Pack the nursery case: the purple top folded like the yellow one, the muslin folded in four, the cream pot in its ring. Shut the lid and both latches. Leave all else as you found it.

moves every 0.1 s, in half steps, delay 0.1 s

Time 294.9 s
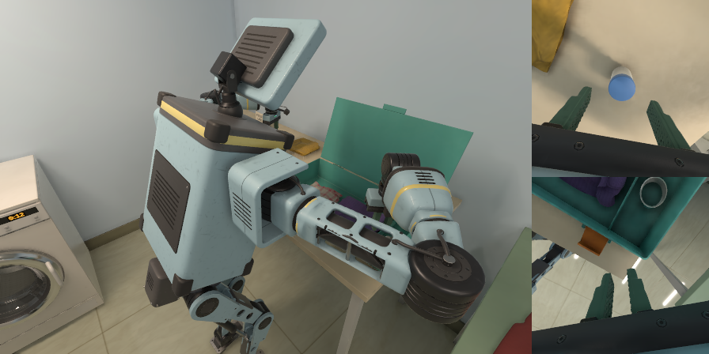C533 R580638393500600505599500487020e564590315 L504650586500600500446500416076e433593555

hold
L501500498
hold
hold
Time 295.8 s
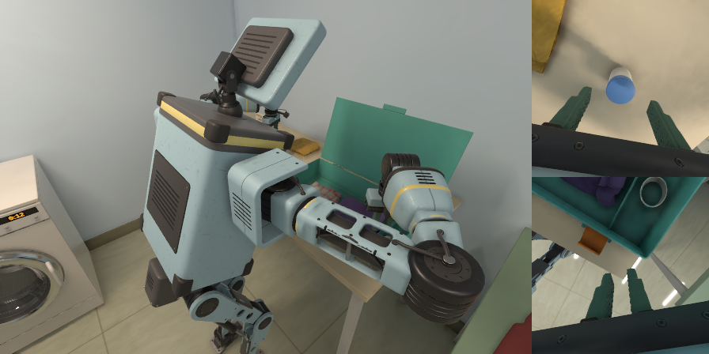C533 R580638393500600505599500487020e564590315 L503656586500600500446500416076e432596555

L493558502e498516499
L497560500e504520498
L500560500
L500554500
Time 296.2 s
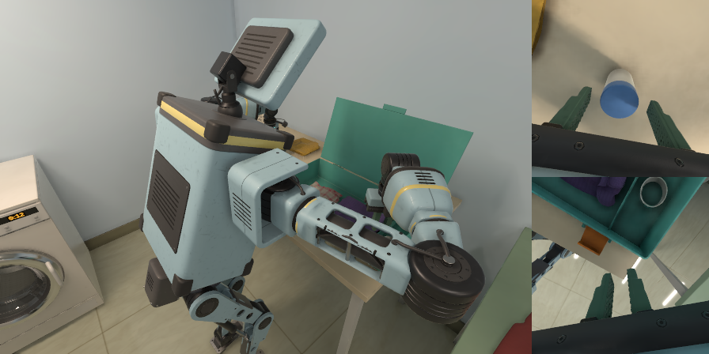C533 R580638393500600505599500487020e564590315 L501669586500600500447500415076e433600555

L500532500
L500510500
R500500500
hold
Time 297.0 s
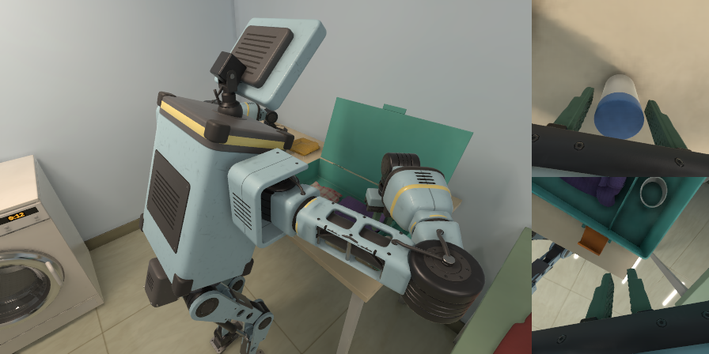C533 R580638393500600505599500487020e565590315 L501675586500600500447500415066e433602554

L500500500500500500494
hold
L500500500500500500494
hold
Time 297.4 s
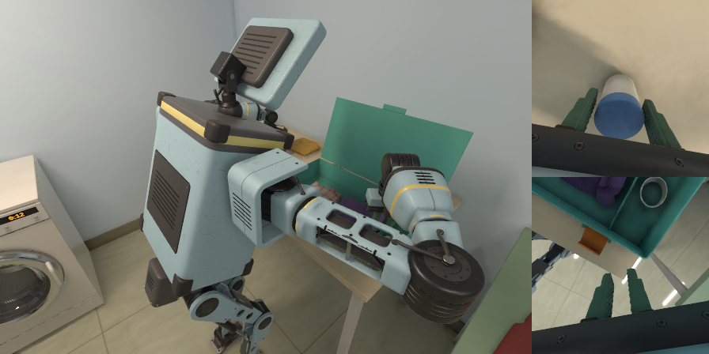C533 R580638393500600505599500487020e565590315 L501675586500600500447500415054e433602554

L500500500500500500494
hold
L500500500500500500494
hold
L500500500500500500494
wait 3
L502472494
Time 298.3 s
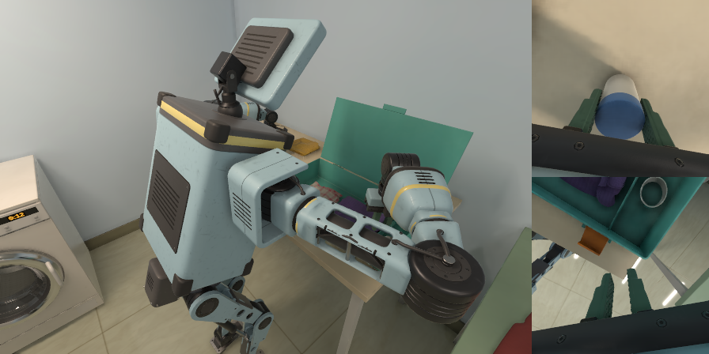C533 R580638393500600505599500487020e565590315 L501675586500600500447500415050e433602554

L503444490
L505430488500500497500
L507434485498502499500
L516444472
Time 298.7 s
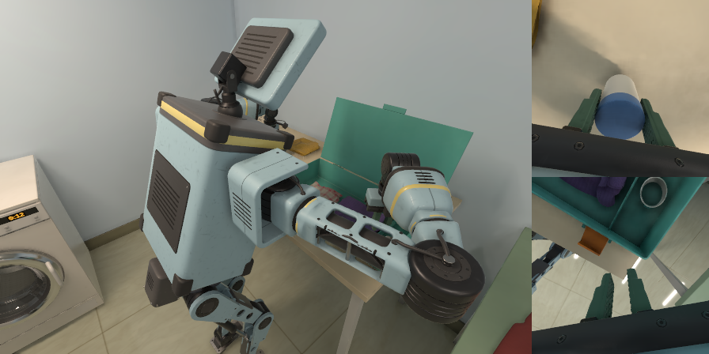C533 R580638393500600505599500487020e565590315 L502664583501600500446501416051e431598555

L524458455e507478501
L529462449500502500500
L529462446
L529464446500502500500
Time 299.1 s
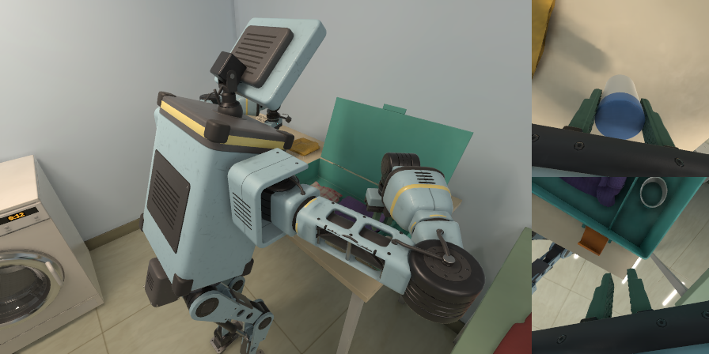C533 R581638393500600505599500487020e565590315 L508653572500600500445500416050e433594555

L529462449500504500500
L528462448
L529464446
L536474439500502500500e532484496
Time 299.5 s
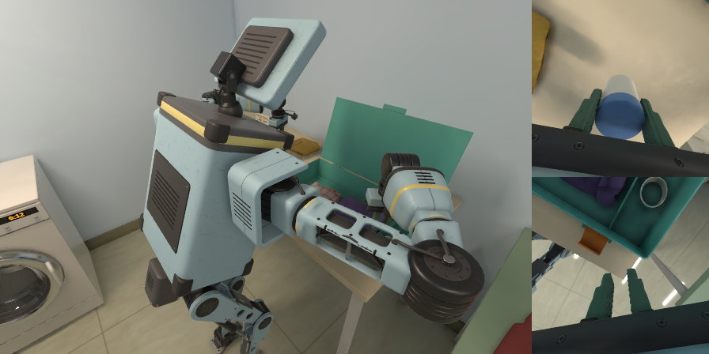C533 R580638393500600505599500487020e565590315 L515645561501600500444501417050e437591555

L541486432500504500500e539488494
L543490429500504500500e543494492
L543490429e547494490
L543488429498504499500
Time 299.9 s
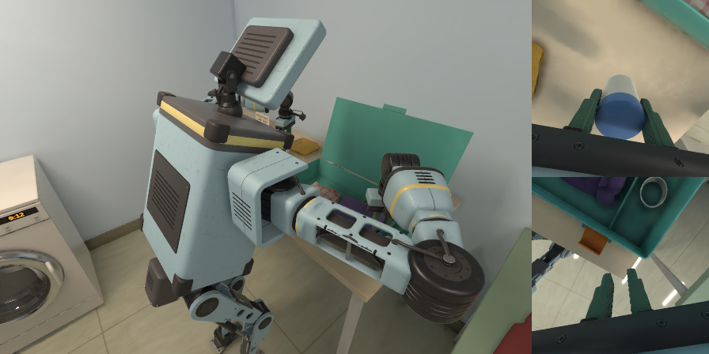C533 R581638393500600505599500487020e565590315 L524642545500600501442501419050e447589553

L544490428
L544494428500504500500
L547500427
L549500426500502500500e561496473
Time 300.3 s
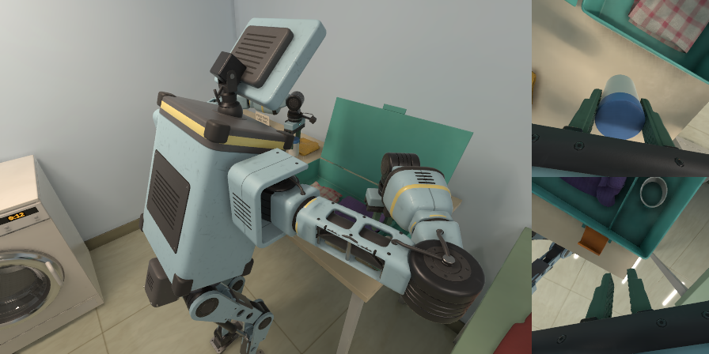C533 R580638393500600505599500487020e565590315 L532641531501600500440501420050e459589549

L547500425500504500500e561494470
L547498425e561496467
L546502426498502499500e561500465
L549498426498504499500e559498461
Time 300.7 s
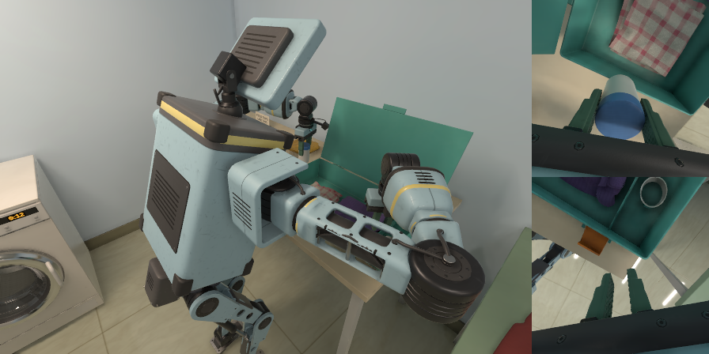C533 R580638393500600505599500487020e565590315 L544641513501600500438500422050e472588542

L549500426e561498455
L547500425500502500500
L546500426500502500500
L546500426500504500500
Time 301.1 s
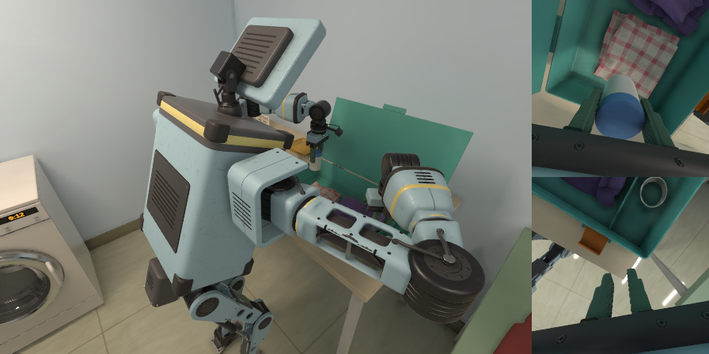C533 R581638393500600505599500487020e565590315 L555641496500600500436500423050e486588531

L547500425
L547500425501502498500
L547500427501504498500e548494433
L547498427498504499500e547492427
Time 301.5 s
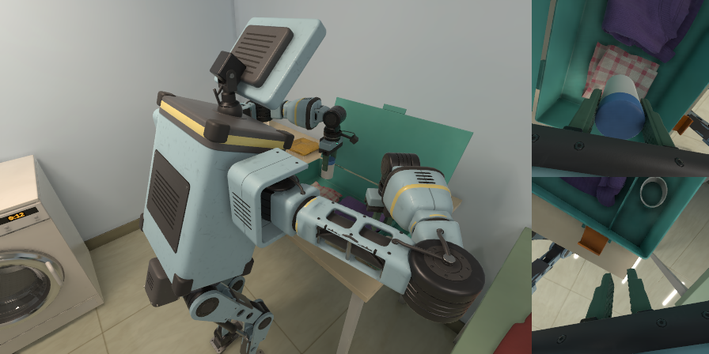C533 R581638393500600505599500487020e565590315 L564642482500600500435500424050e497588516

L545498431
L526498456
L507500485
hold
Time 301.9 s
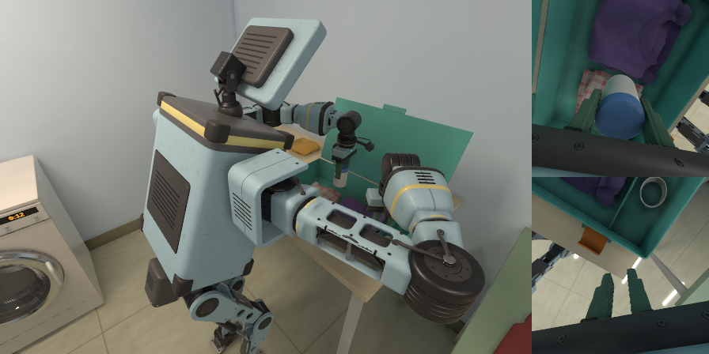C533 R581638393500600505599500487020e565590315 L571642470500600500434500425050e503588506

L499500502500502500500
hold
hold
hold
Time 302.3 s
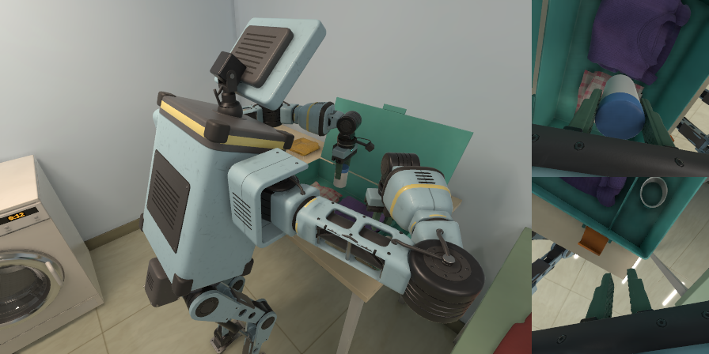C533 R581638393500600505599500487020e565590315 L571642470501600500433500426050e503588506

B501497498
B502491494
B502484489
B503478485
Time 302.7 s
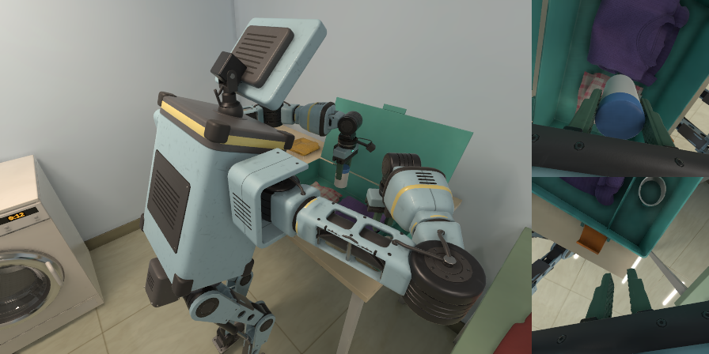C533 R582638390501600504599500486020e565590311 L573642467501600499432500426050e507588503

B504474482
B505470480
B505468478
B505466477
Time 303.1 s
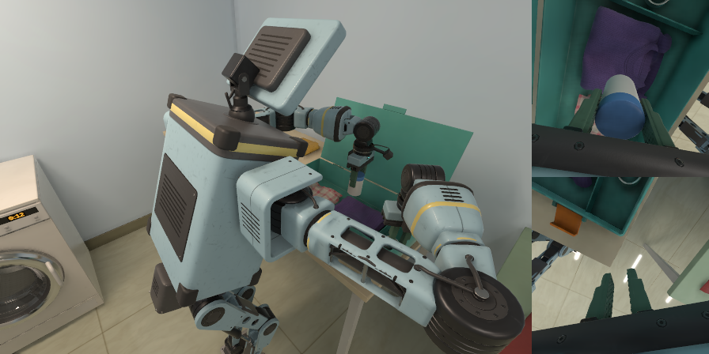C533 R589638374501600505598500480020e568590295 L585642452501600500428500430050e522588490

B505466477
B505466477
B505469478
B504472481
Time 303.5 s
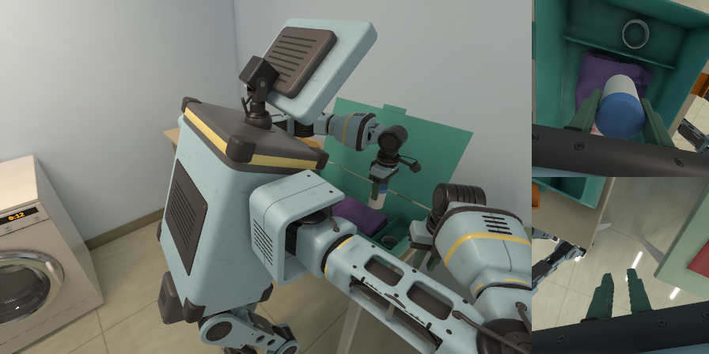C533 R597638354501600505596500473020e570590277 L599642431500600500423500436050e538588475

B503477484
B503482487
B502487491
B501493496
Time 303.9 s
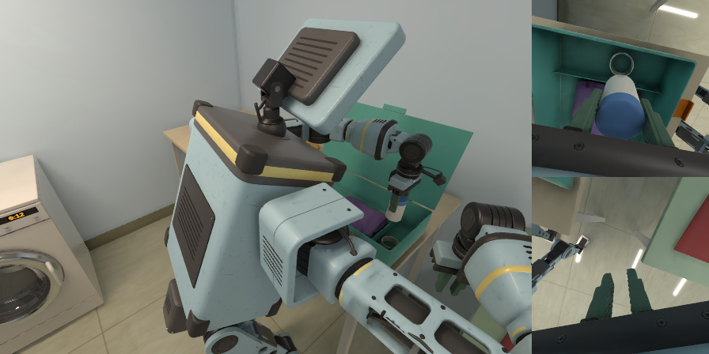C533 R601638340501600505595500469020e571590266 L606642418500600500421500439050e546588466

hold
hold
hold
hold
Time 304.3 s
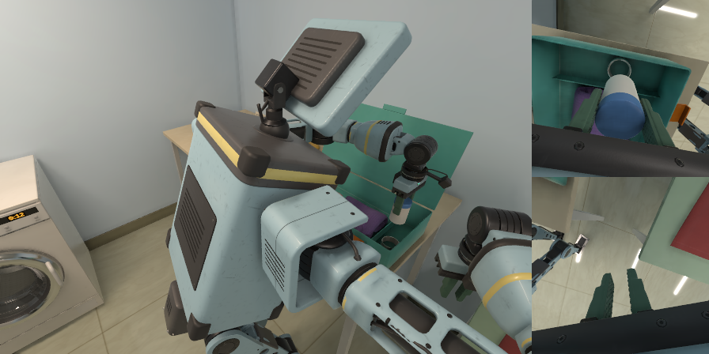C533 R601638340501600505595500468020e571590266 L607642417501600500420500440050e546588465

hold
hold
hold
L500502500
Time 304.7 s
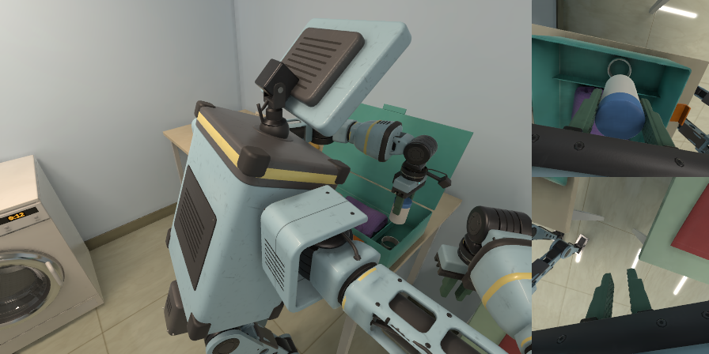C533 R601638339501600505595500468020e571590266 L607642417500600500420500440050e546588465

L501518498
L501534498
L503540500
L503540500
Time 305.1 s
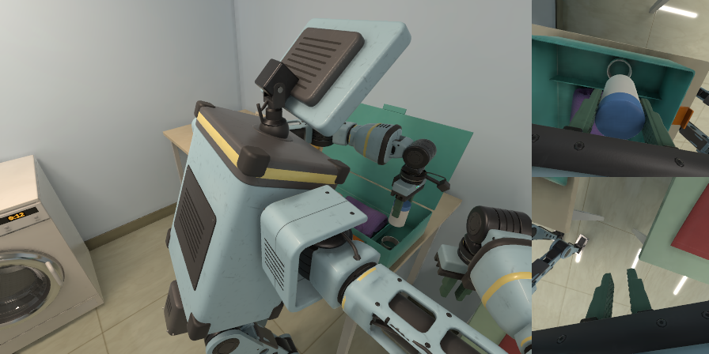C533 R601638339501600505595500468020e571590266 L607647417500600500420500440050e547592465

L503542500
L501542498
L501542498
L502540501
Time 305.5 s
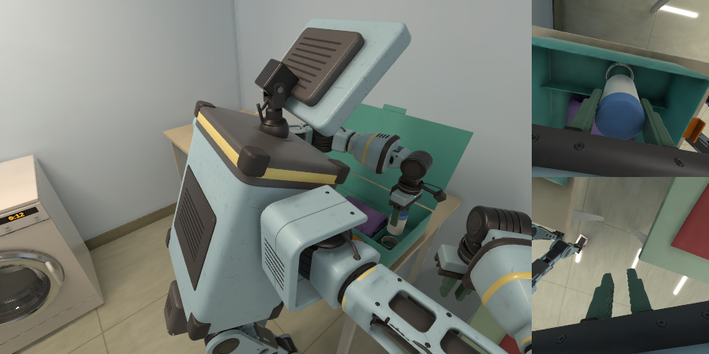C533 R601638339501600505595500468020e571590266 L608657416500600500420500440050e547597464

L500542500
L500538500
L500524500e500506497
hold
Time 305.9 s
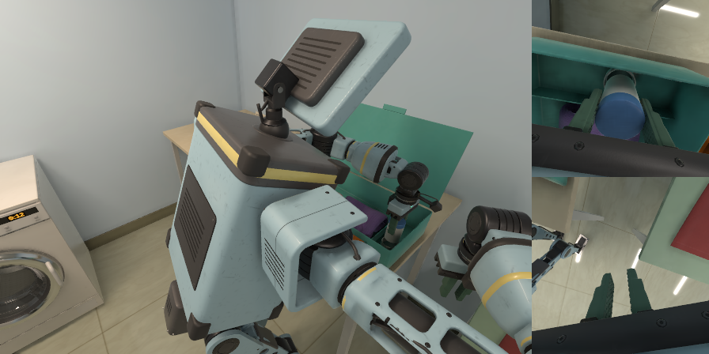C533 R601638339501600505595500468020e571590266 L608665416500600500420500440050e546601463

hold
hold
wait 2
L500498503
hold
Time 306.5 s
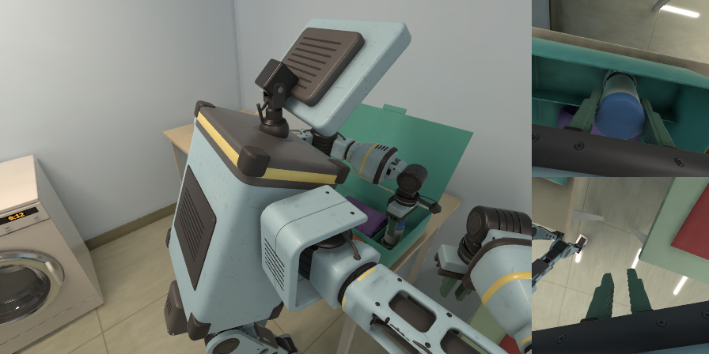C533 R601638339501600505595500468020e571590266 L608665417500600500420500440050e546601463

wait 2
L500502500
L500506500
L500508497
L500508497
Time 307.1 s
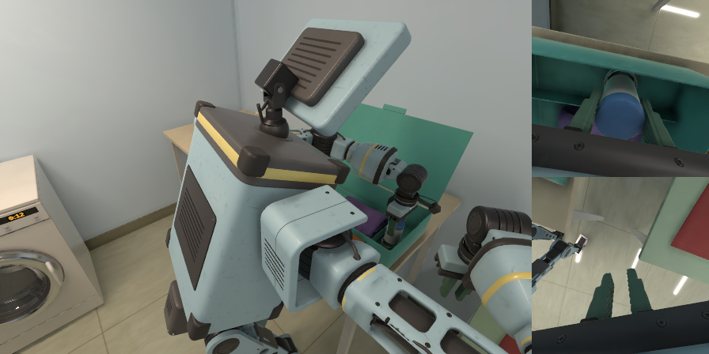C533 R601638339501600505595500468020e571590266 L608666417500600500420500440050e546602463

L501508498
L501508498
L500508497
L498510499
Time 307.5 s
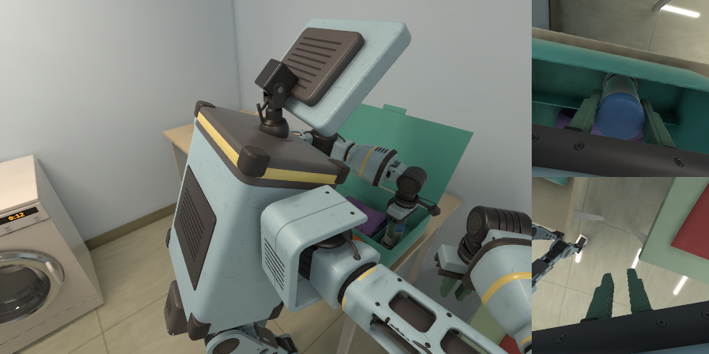C533 R601638339501600505595500468020e571590266 L608668416500600500420500440050e546603462

L500510500
L500510500
L500510500
L500512500
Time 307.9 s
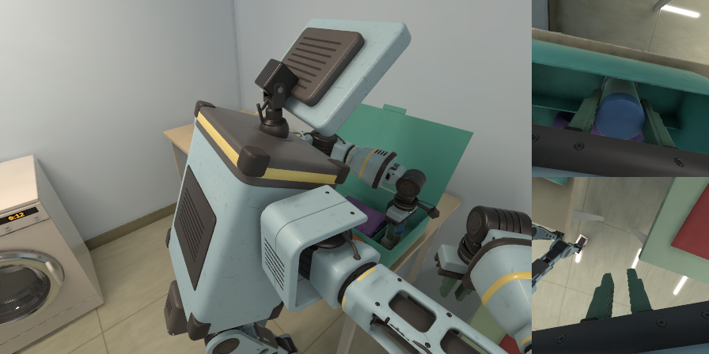C533 R601638339501600505595500468020e571590266 L608671416500600500420500440050e546604462

L500512500
L500510500
L500510500
L500510500
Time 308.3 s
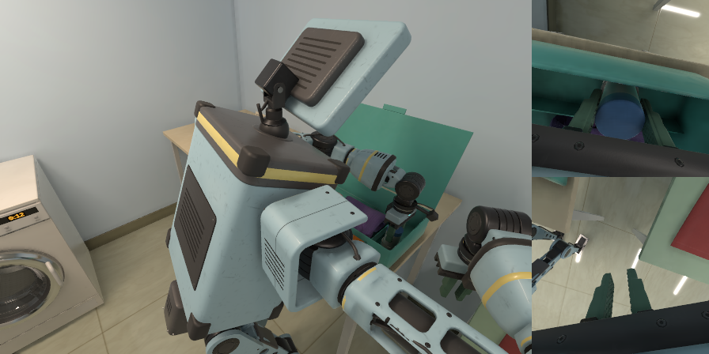C533 R601638339501600505595500468020e571590266 L608673416500600500420500440050e546606461

L500510500
L500510500
L500500500
hold
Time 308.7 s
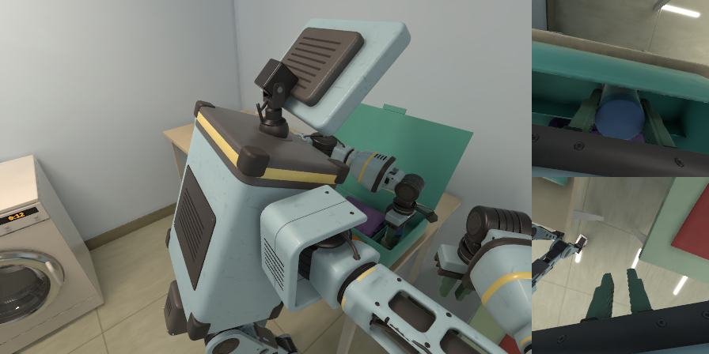C533 R601638339501600505595500468020e571590266 L608674416500600499420500440050e546606461

hold
hold
hold
hold
L500500500500500500516
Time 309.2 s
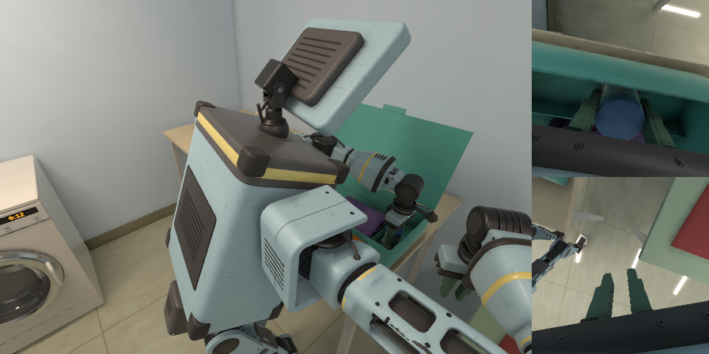C533 R601638339501600505595500468020e571590266 L608674416500600500420500440050e546606461

hold
hold
hold
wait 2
L500466500
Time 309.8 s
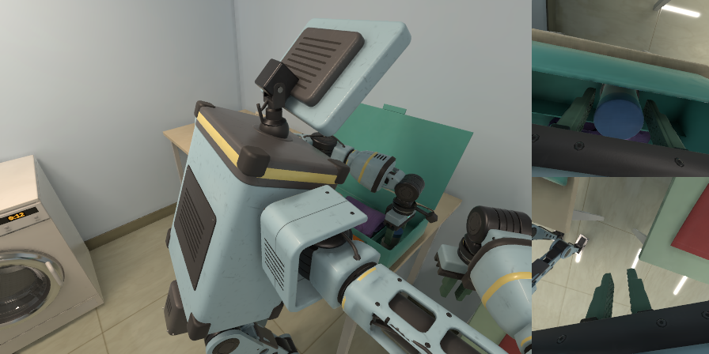C533 R601638339501600505595500468020e571590266 L608674416500600500420500440066e546606461

L500434500
L499420502
L497422503500500500500
L496420517503500497500e497452526
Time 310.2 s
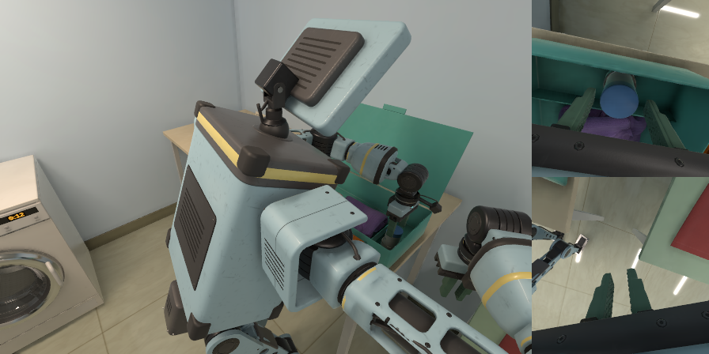C533 R601638339501600505595500468020e571590266 L608660416501600500420500440066e546598464

L490418531505498494500e494446539
L486416538506498492500e490446544
L488422537508500494500
L494450523505500497500
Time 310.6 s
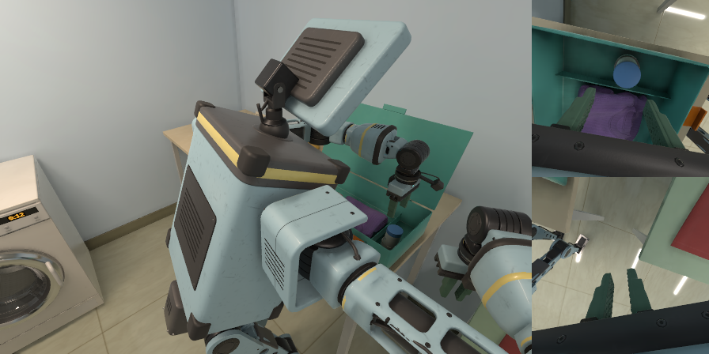C533 R601638339501600505595500468020e571590266 L605640424507600505421508439066e544587473

hold
hold
L501500498500500500500
L500494503501500498478
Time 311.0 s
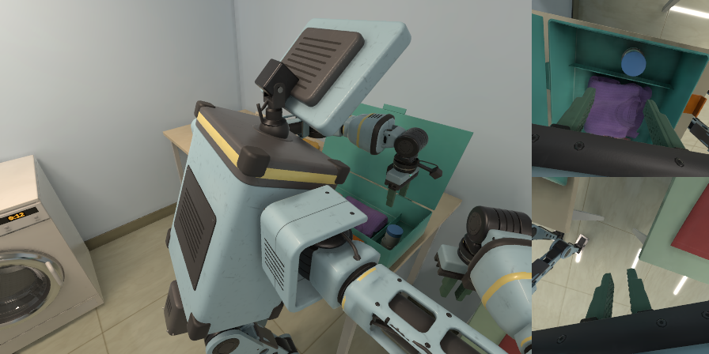C533 R601638339501600505595500468020e571590266 L605638425507600505421508439066e544586473

L498466524505500494500
L497436544508500491500
L496422554509500489500
L495422556509500489500
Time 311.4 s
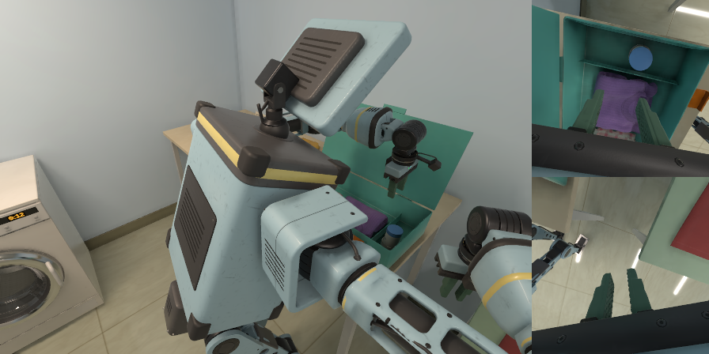C533 R601638339501600505595500468020e571590266 L605629431512599509422515440044e541579479

L498420556510500488500e476452532
L498420556510500488500e473448529
L496420554509500489500
L496418554509500489500
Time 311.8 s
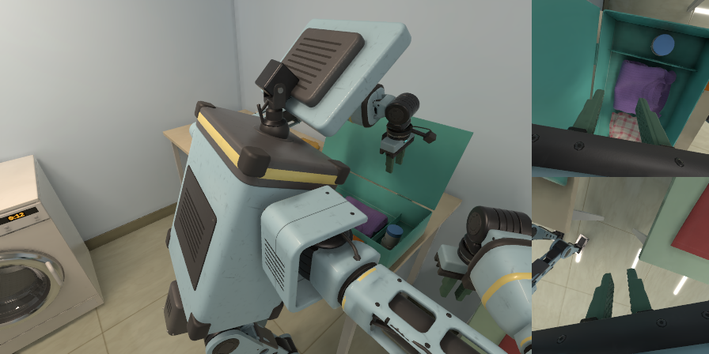C533 R601638339501600505595500468020e571590266 L604611444521596516424527441044e535569486

L496422554510500488500
L496420554510500488500
L496420554510500488500
L500424557510500488500e472462515
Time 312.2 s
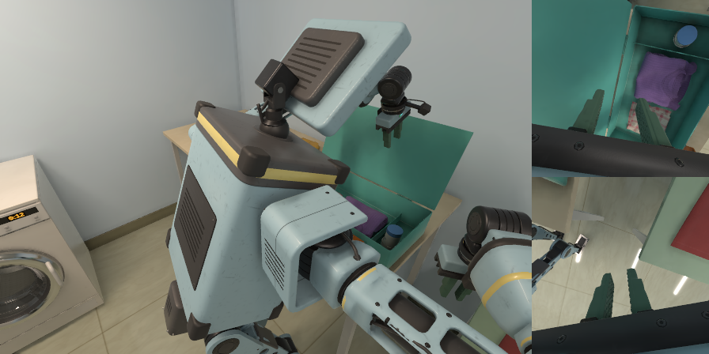C533 R601638339501600505595500468020e571590266 L604593456530593523427538444044e529561491

L511440571509500489500e472472518
L521458585509500489500e474484522
L525468591510500488500
L527466593509500486500
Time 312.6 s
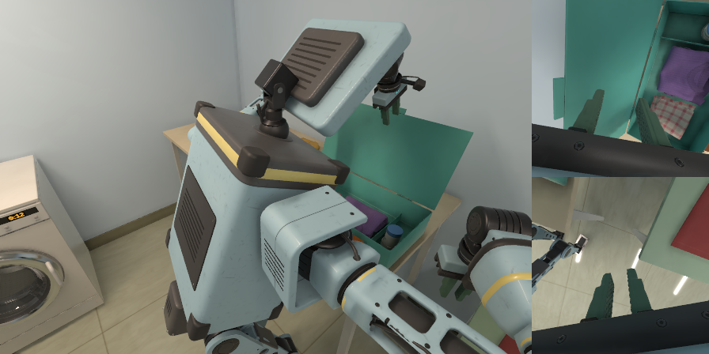C533 R601638339501600505595500468020e571590266 L607581472538588529430548447044e523557496

L525466591509498486500
L523468584509500489500
L515480551506500492500
L504494517
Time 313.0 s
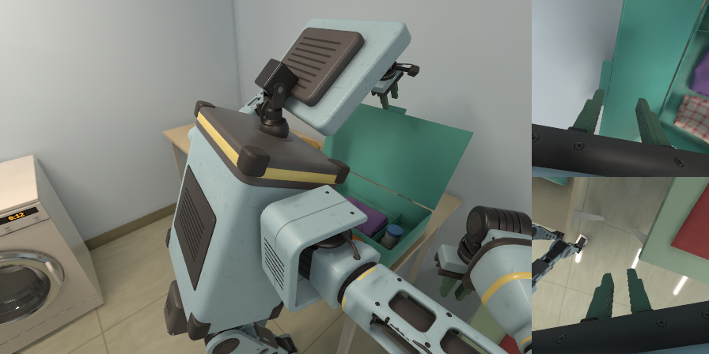C533 R601638339501600505595500468020e571590266 L612574492545582535435557450044e520557499

hold
L501500498
hold
L502502501
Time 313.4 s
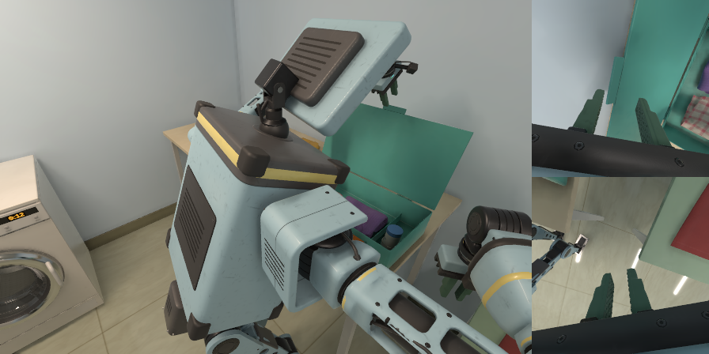C533 R601638339501600505595500468020e571590266 L612574492546582535435558450044e520557499

L509512505497500503500
L518522510495500506500
L524526512495500506500
L524524512495500506500
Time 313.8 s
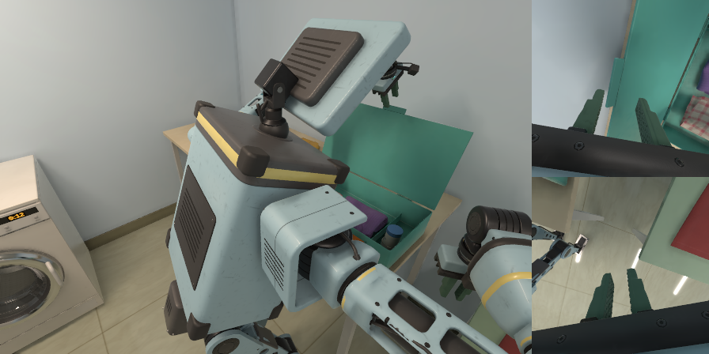C533 R601638339501600505595500468020e571590266 L615577493543584533434555449044e523559497

L522524511496500507500
L522524511496500505500
L519528511496500505500
L514530512496500505500
